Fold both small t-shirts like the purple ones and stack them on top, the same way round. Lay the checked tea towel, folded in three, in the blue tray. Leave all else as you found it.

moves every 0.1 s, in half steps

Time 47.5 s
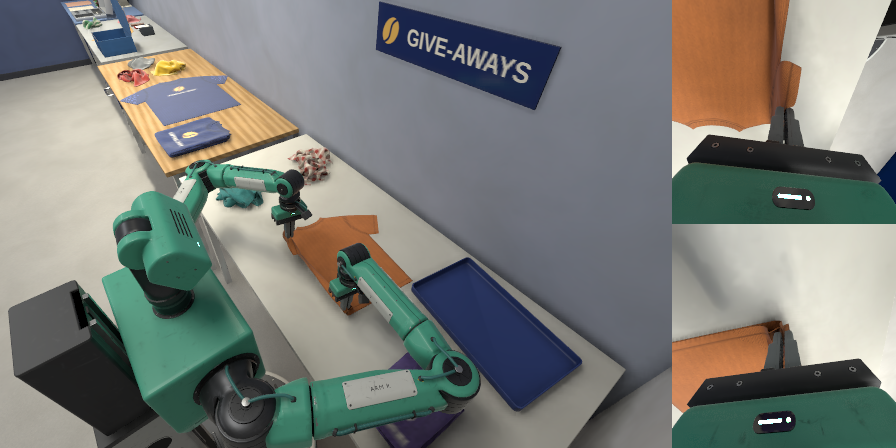C544 R506731399489599493415487449004e557680321 L459713460489599493415487449003e380678499

R511494505494500510500 L546486525494500510500e548456502
R511494505492500512500 L546492525494500510500e552472500
R511494505494500513500e498506506 L548494526494500510500e552478497
R510496506494500513500e500500504 L546498525494500510500e554474497
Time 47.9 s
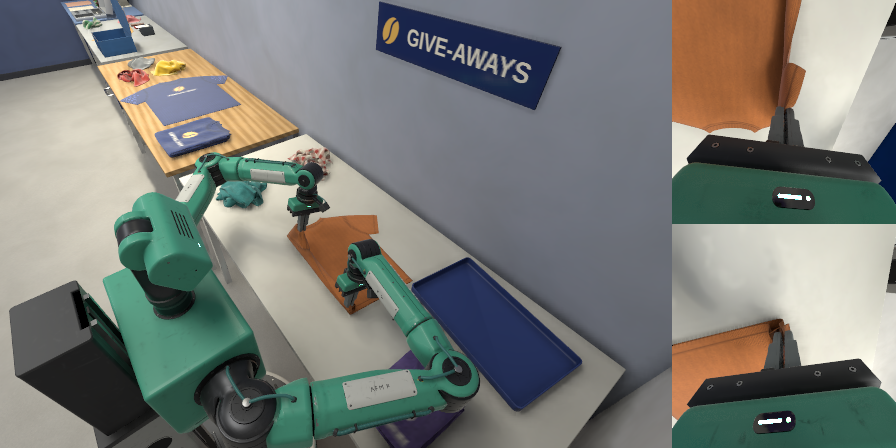C544 R508730400481597489417478449004e556680321 L469711466481597488416477450003e390670499

R511500505492500512500 L543504525495500511500e552472493
R511498505492500512500 L543512525495500511500e553474491
R511500505492500512500 L544518524492500512500e559492490
R511500505492500512500 L541520521492500512500e560494488
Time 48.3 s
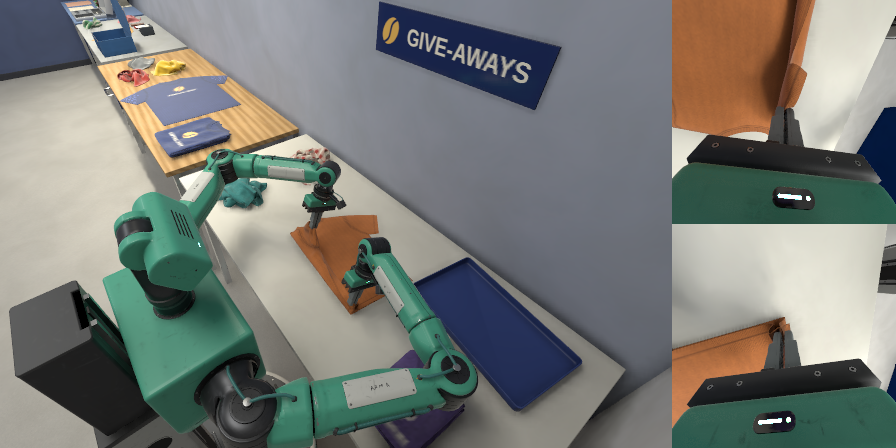C544 R511730402472594483419467451004e556681323 L479714472472594482419467452003e401666497

R511504505492500512500 L535526523494500513500e556490486
R510506504492500512500 L534530522494500513500e555498485
R505506503493500515500 L533534519492500512500e556504483
R503508502491500513500 L531540515492500512500e560504481
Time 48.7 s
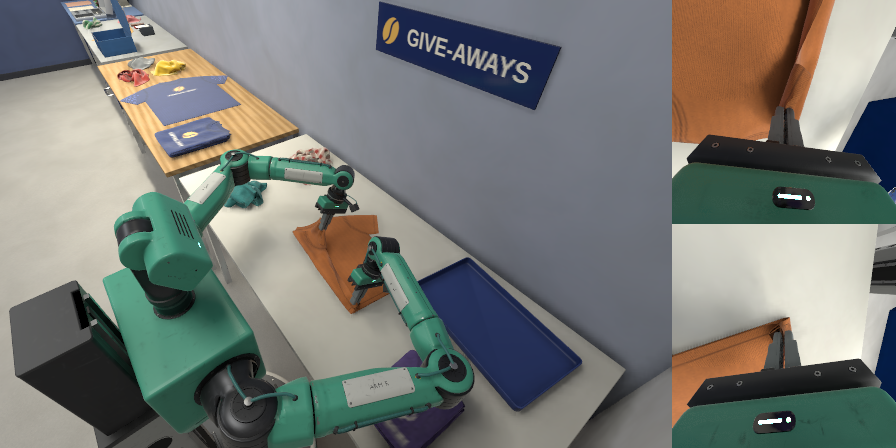C544 R513732403462590478423456453004e555684324 L487722477463590477423456454003e413665494

R506508502491500513500 L529538514492500512500e561510479
R507506504491500513500 L526538514491500513500e560518477
R508508503490500515500 L522538514493500515500e564522474
R506508502492500512500 L517532511494500513500e557512474
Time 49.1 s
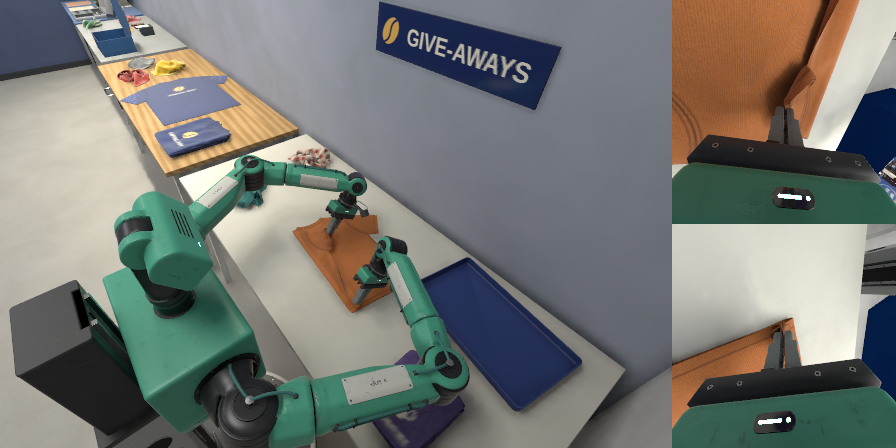C544 R515733404453584472428445457004e554687327 L492730480454584471428445457003e425667490

R503506499495500508500 L511526505495500508500e542510479
R498502499 L504512500498500503500
hold
hold
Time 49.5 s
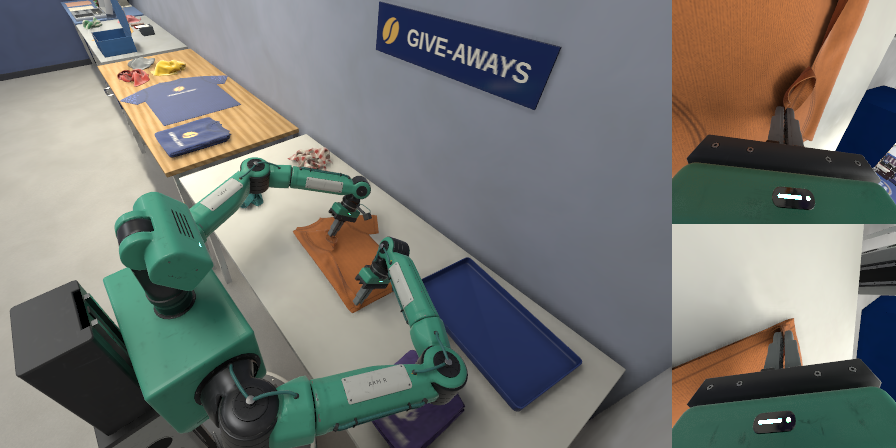C544 R515734404451582470430443458004e554688328 L494733480451582470430443458003e429668487

hold
hold
R499498497500500500516 L497496498500500500517
R498496496
L497496498
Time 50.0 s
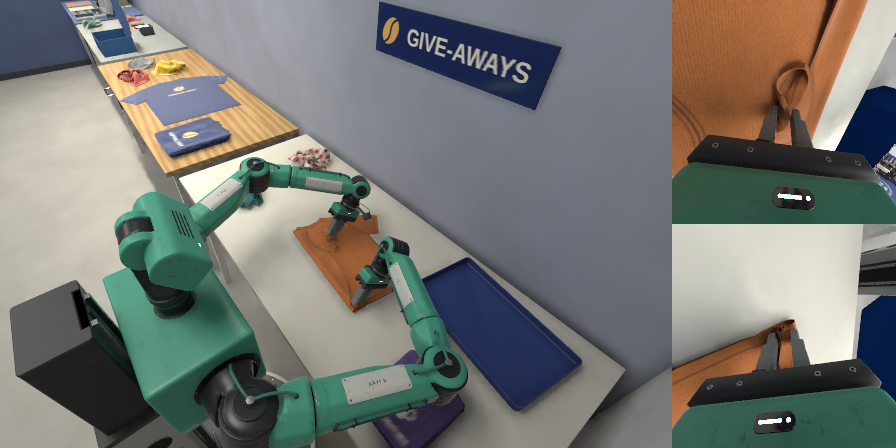C544 R515734404451582470430443458020e554688328 L493733480451582470430443458020e429668488

R497494498 L497496498
hold
L497498498
hold
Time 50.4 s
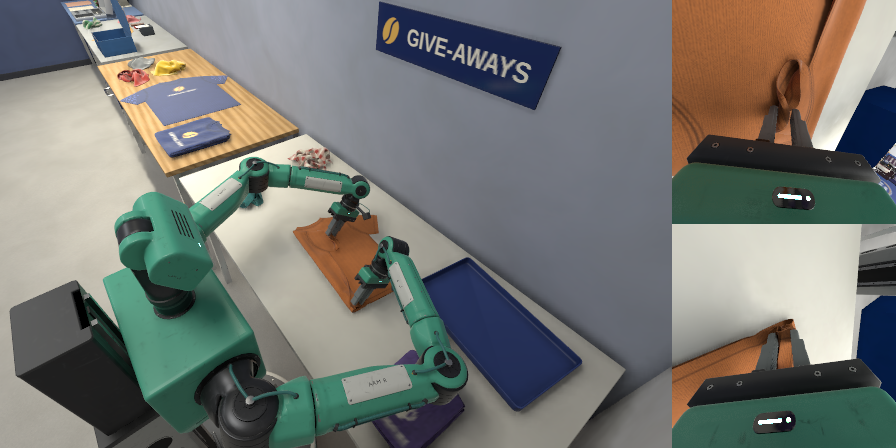C544 R515733404451582470430443458020e554688328 L493733480451582470430443458020e429668488

hold
R503498502501500498514 L506498502501500498514
R510498506502500497500 L513496506503500495500
R521498511504500493500 L521494511504500493500
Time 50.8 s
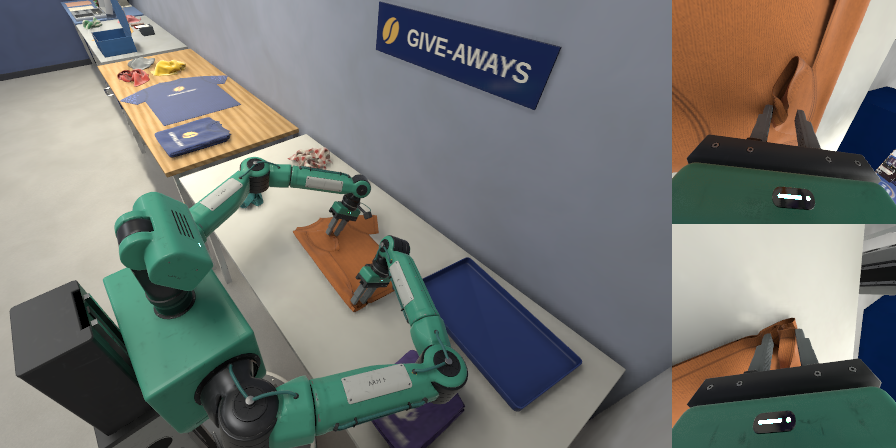C544 R516733405453583471429444457034e554687328 L495732481453584471428445457034e429668487

R531496518506500490500 L529492518506500490500
R540490523509500487500 L539488525509500487500
R544484524511500483500 L546482529511500483500
R555476528514500478500 L553476532514500478500e527482484
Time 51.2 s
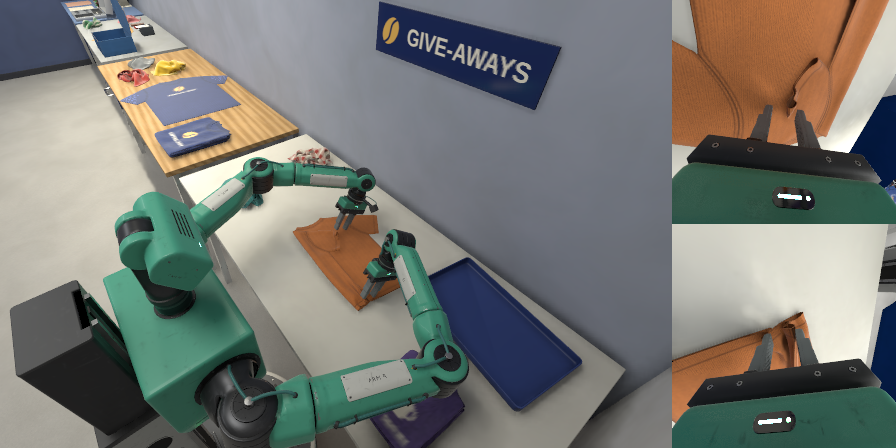C544 R526731410462590477423456454034e554684330 L504730487463590476423456454034e433667485

R564468534517500473500 L559470533517500473500
R566472538517500473500 L561474534517500473500
R565482539516500475500 L559484538516500475500
R561496542515500476500 L561500539515500476500
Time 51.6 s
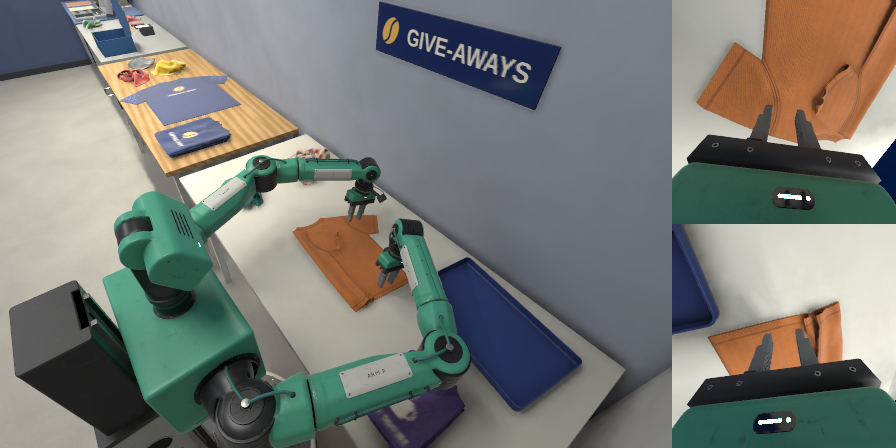C544 R540726419480597488417477450034e554677331 L518725495480597488417477450034e437663483

R561506542513500475500 L564510541515500476500
R564518541512500477500 L567520543514500478500e549516465
R567524540513500480500 L567526543514500478500
R555526533511500483500 L555526533512500481500
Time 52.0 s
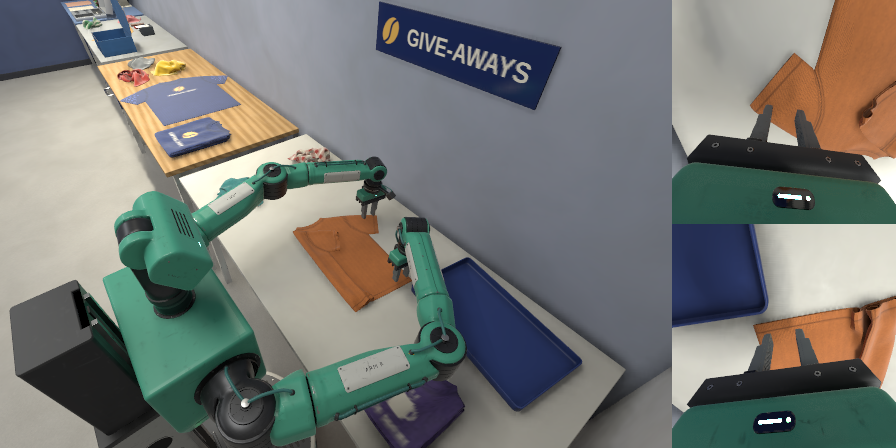C544 R554731428495600497415494448034e553676336 L532730505496600497415495448034e445666477

R537522524509500487500 L538524522508500488500
R517512514 L519512512504500493500
hold
R498498499501500498500
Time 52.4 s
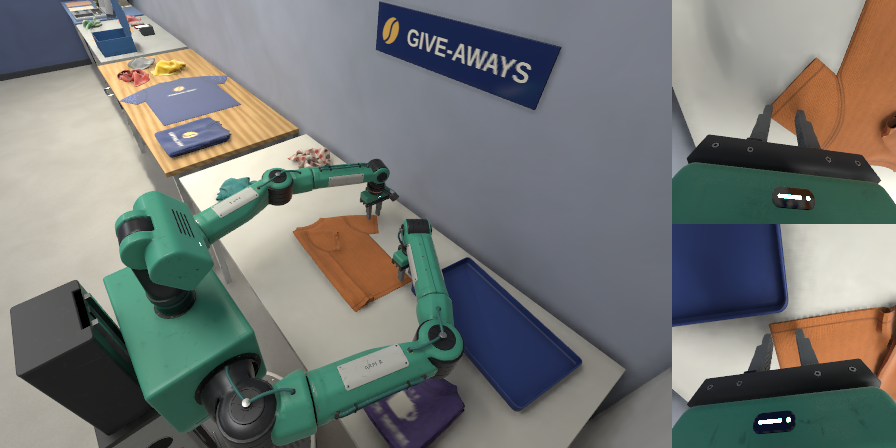C544 R558733430499600500415499448034e552677337 L536733507500600499415500448034e449669473

hold
hold
hold
L496498495
hold
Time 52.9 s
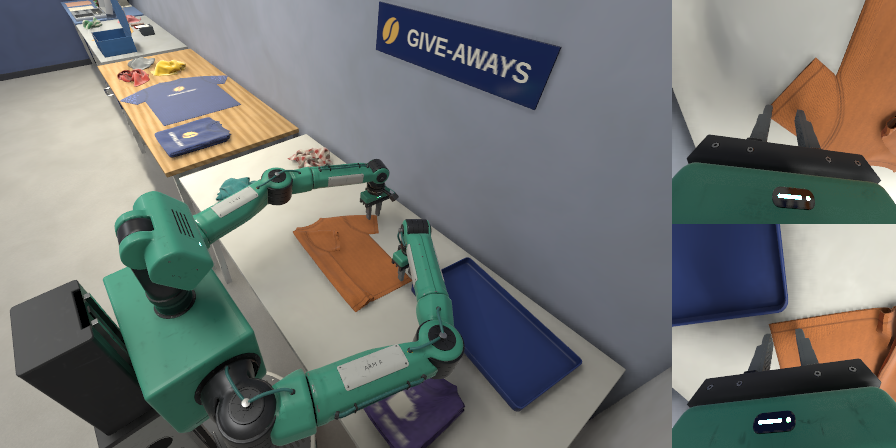C544 R558733430500600500415500448034e552677337 L536733507500600499414500448034e449669473

hold
hold
R498500499 L497502498
R498504499 L497504498
R497508501 L497506498
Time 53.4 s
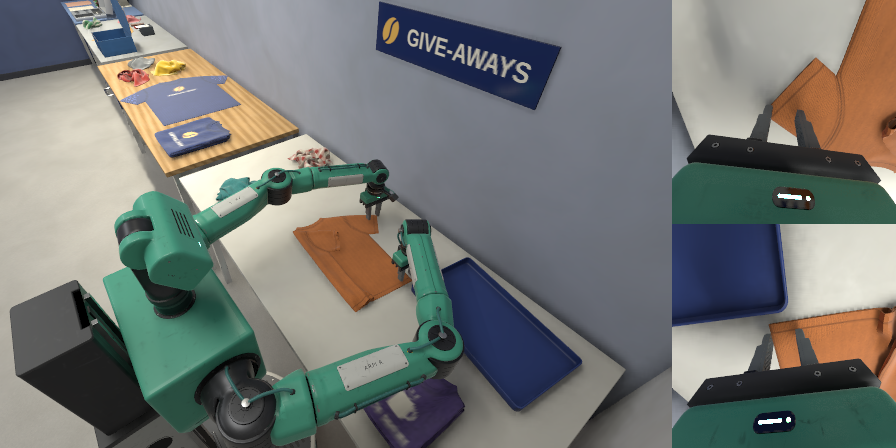C544 R558734430500600500415500448034e552677337 L536734507500600499415500448034e449670473

R496508500 L495508497
R497510498 L494510498
R497510498 L496508500
R496510500 L497508498
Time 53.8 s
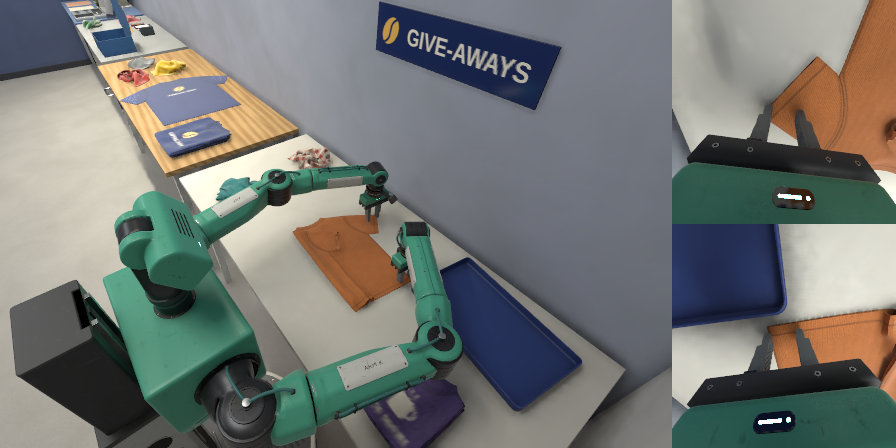C544 R558736430500600500415500448034e552678337 L536736507500600499415500448034e449671474

R496508500 L497510498
R497506498 L497508498
R497504498 L497506498
R498506499
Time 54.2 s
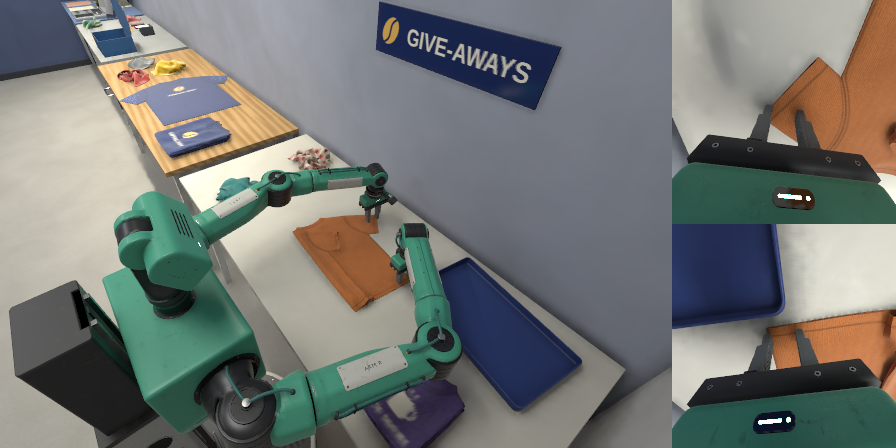C544 R557738430500600500415500448034e552679337 L536737507500600500415500448034e449672474

hold
hold
R498504499500500500493 L497506498500500500493
hold
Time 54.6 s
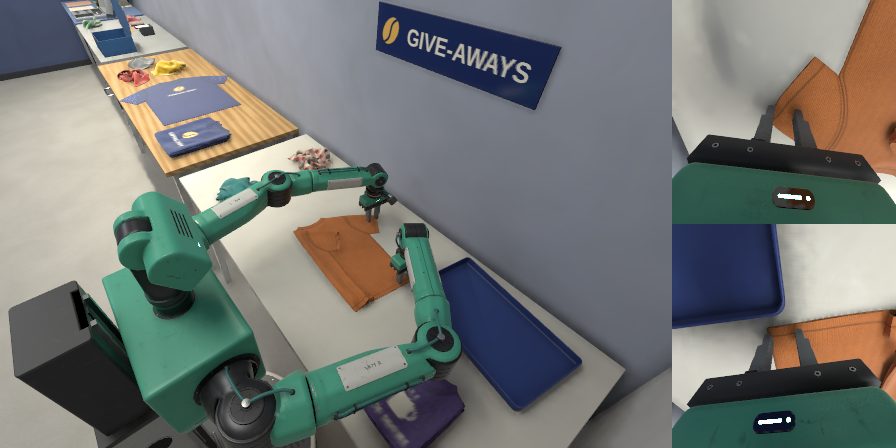C544 R557738430500600500415500448027e552679337 L536737507501600500415500448027e449672474

L497506498500500500493
R501504498500500500493
L497506498500500500493
R500504500500500500493
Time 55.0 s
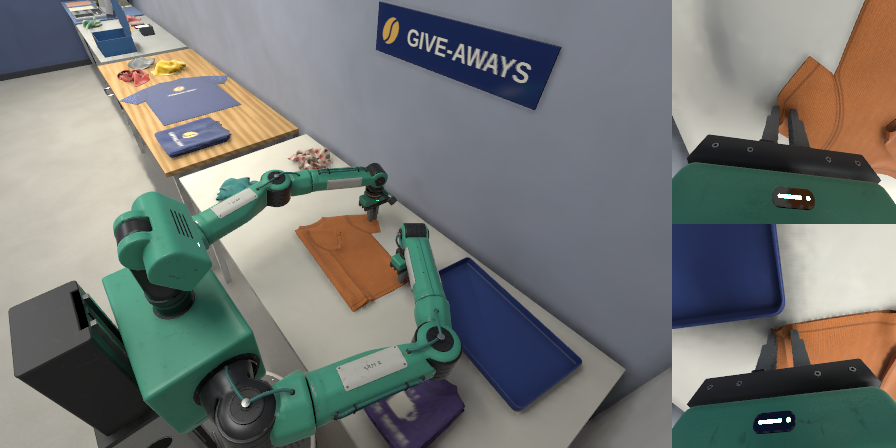C544 R557738430499600500415499448013e552679337 L536737507501600500415501448013e448672474

L497506498499500502495
R500504500501500498495
L497506498500500500497
R499504497500502500497
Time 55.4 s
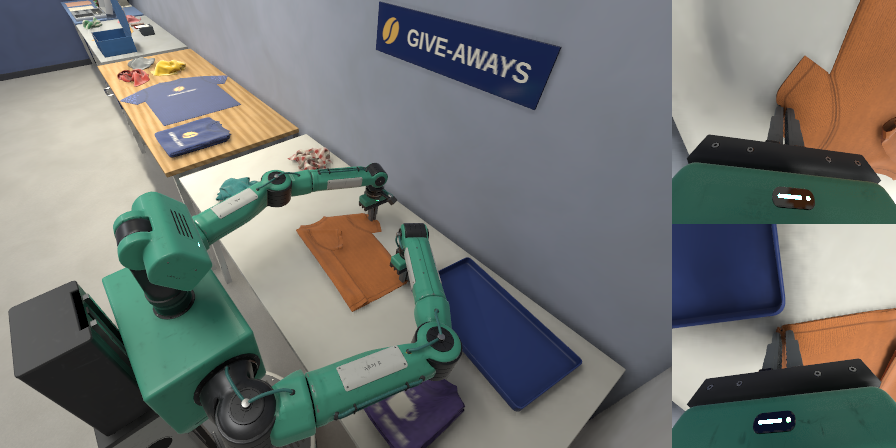C544 R557738431500600500415500448004e552679337 L536737507501600500415501448004e449672474

hold
R499504497500500500500
L497506498500500500497
R501504498500500500497
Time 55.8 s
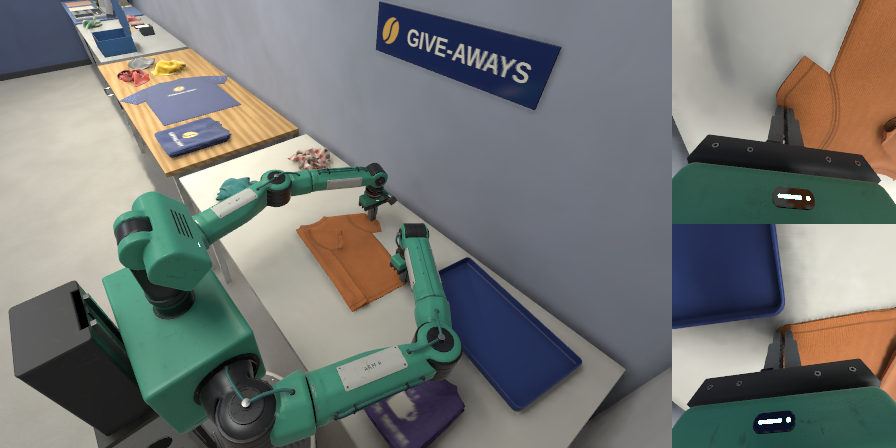C544 R557738431500600500414500448003e552679337 L536737507501600500415501448003e448672474

hold
L497506498501500503504
R498504499498500499504
hold
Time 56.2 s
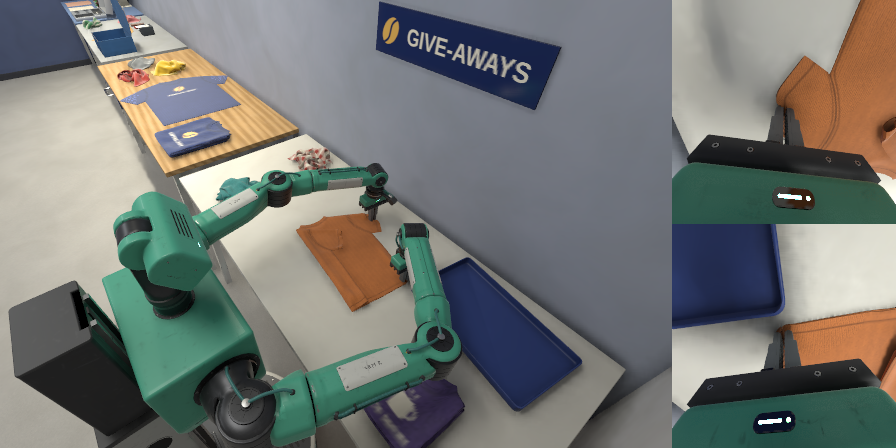C544 R557738431500600500414500448004e552679337 L536737507500600500415500448003e449672474

hold
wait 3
R499500497 L495494497
R498496499 L492480495500502500500
R497488498500502500500 L487460491
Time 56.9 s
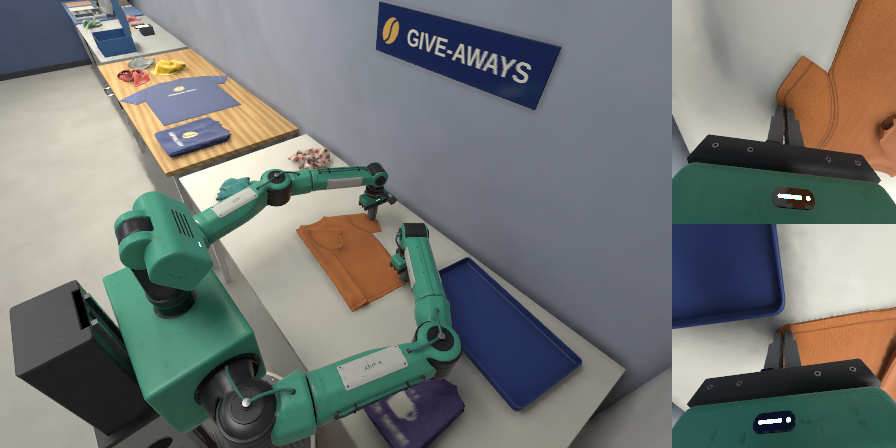C544 R557737431500600500414500448004e552679337 L535736507500600500414500449003e448671475

R494482498 L483444486498502499500e477466514
R493480496504502498500 L477442483499502497500
R492482495503502495500 L473446483502502497500
R493482493504502493500 L470450481504502493500
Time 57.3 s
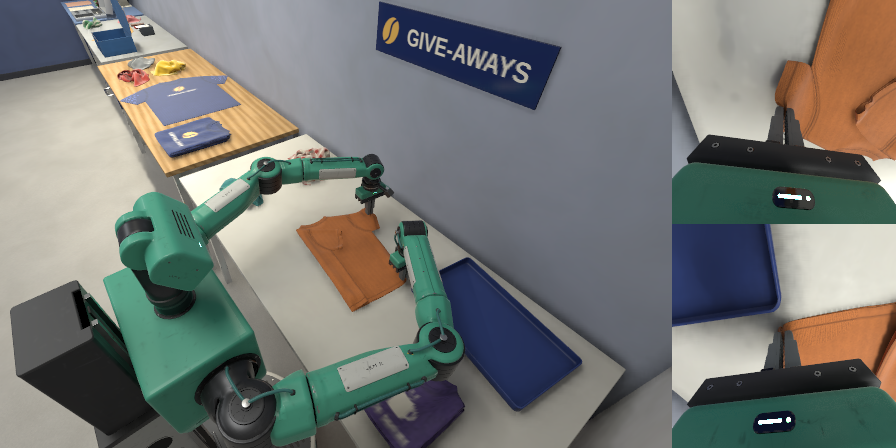C544 R556734430502600501414502450004e552677336 L531724504502600501413502450003e439662481

R491482492504500493500 L465452480505500492500
R490484494505500492500 L459456479504500490500
R487486494506500490500 L456462476504500490500e440472528
R487488491506500490500 L454472475505500492500
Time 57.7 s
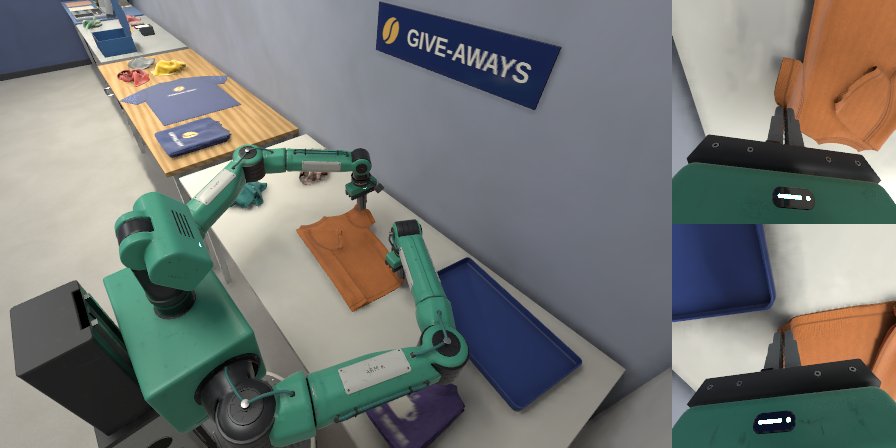C544 R554731429508600505414509450004e554675333 L523715500509599505414510450003e425655488

R488490490508500488500 L453478473506500490500
R486492489507500485500 L454484471506500487500
R483492489507500485500 L454488471507500485500
R485494490509500487500 L453492470509500487500
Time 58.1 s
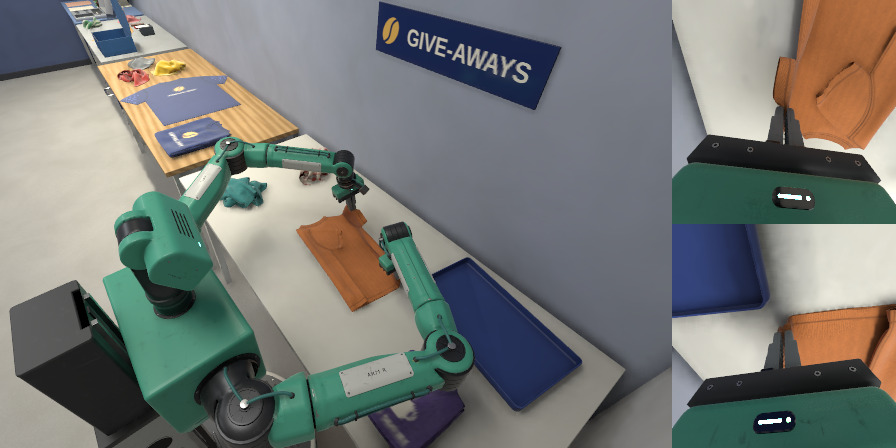C544 R551729427518598510415521451004e555674329 L513712494518598510415521451003e410652493

R485496490509500487500 L453496470509500487500e439492513
R485498490510500485500 L454504471508500484500
R485500490511500483500 L453510473508500484500
R485502490511500483500 L453516473510500485500
